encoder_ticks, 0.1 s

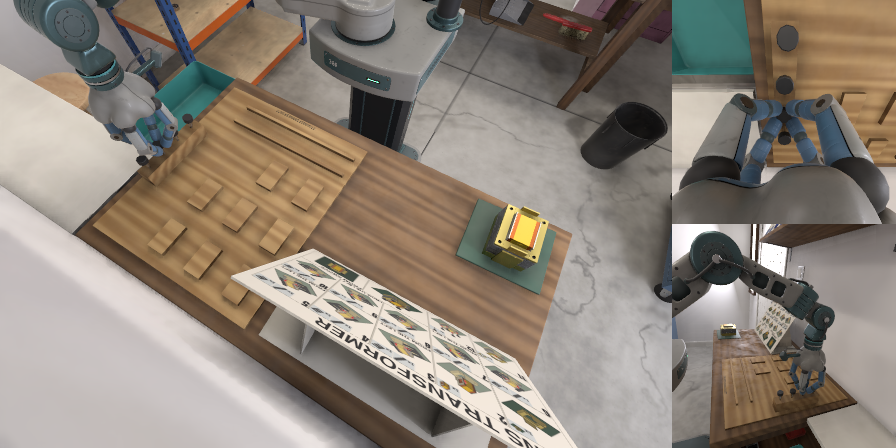R joints 74 -68 43 77 0 61 -51, 575 -211 81, 0 0 -100, 71 70 0, 15, tips 0 -17 157, 17 0 158, 0 18 158, -18 0 157. Torso joints 592. Base. Camera 758 335 617, -37 -21 -91, -51 86 1
2891,1277,2533,2921,2048,2736,1468,15,0,-17,157,17,0,158,0,18,158,-18,0,157,592,0,0,2048

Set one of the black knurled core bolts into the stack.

2890,1277,2531,2921,2048,2739,1468,0,0,0,149,-7,0,143,0,-8,143,6,0,144,592,0,0,2048
